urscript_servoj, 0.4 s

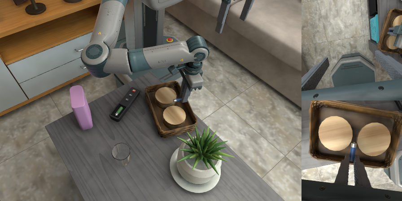R joints 67 48 -69 112 77 -102 -10, 551 -279 76, -2 -4 -100, -94 34 0, 12. L joints 94 6 -65 96 97 -115 93, 519 -51 333, 0 0 -100, 0 -100 0, 128. Torso joints 385. Camera 944 -759 836, -48 37 -79, 60 80 1
servoj([1.1700, 0.8451, -1.1988, 1.9596, 1.3393, -1.7728, -0.1773]) # right
rq_move(230) # right
servoj([1.6466, 0.1012, -1.1268, 1.6715, 1.7002, -2.0116, 1.6156]) # left
rq_move(0) # left
set_torso([0.385])

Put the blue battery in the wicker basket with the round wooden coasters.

servoj([1.1179, 0.8376, -1.2225, 1.9371, 1.2806, -1.7221, -0.1931]) # right
rq_move(255) # right
